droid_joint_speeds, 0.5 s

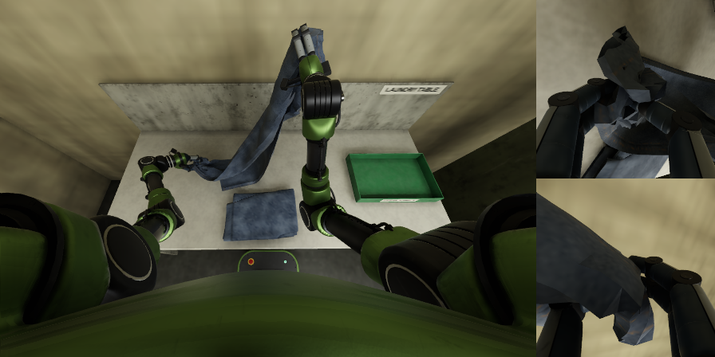R joints -18 25 133 -20 -87 -18, 658 -85 725, 92 22 31, -38 36 85, 0, tips 0 -6 141, 12 10 145, -12 10 145. L joints 36 25 51 72 -86 72, 611 385 144, 34 -40 -85, 45 -72 52, 0, tips 0 7 141, 12 -10 145, -12 -9 145. Torso joints 819. Base. Head 0 63. Camera 99 2 984, 45 0 -89, 0 -100 0

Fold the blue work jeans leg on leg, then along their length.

[0.02, 0.02, -0.01, -0.01, 0.05, -0.07, 1.00, 0.000, 0.000, 0.000, 0.000, 0.000, 0.000, 0.000, 0.000, 0.000, 0.02, -0.03, -0.05, -0.02, 0.00, -0.01, 1.00, 0.000, 0.000, 0.000, 0.000, 0.000, 0.000, 0.000, 0.000, 0.000, 0.000, 0.000, 0.000, 0.000, 0.00, 0.00]
